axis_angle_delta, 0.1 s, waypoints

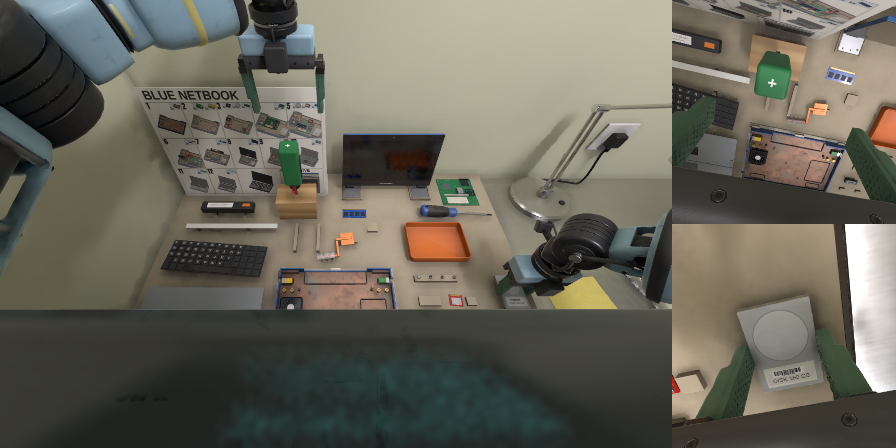R 334 -404 844, 1 0 -100, 0 -100 0, 53. L 579 90 1143, 0 0 -100, 0 -100 0, 110. Base. Head 0 54. Camera 106 0 1418, 58 0 -81, 0 -100 0

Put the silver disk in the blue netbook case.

right position: -0.1 0.8 3.6; rotation: 0.67 0.43 -0.61 0.4; gripper: 4.3
left position: 0.0 0.0 0.0
base: -0.1 0.1 0.0
head: -0.7 0.0
